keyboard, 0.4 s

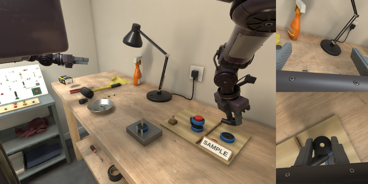R 375 337 499, 41 90 12, 28 0 -96, 33. L -316 171 891, 93 16 32, 36 -32 -88, 110. Base. Camera 415, -1 39 92, 100 2 0

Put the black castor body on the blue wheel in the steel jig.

R> a85 r32 w3 q20 x32 L> s1
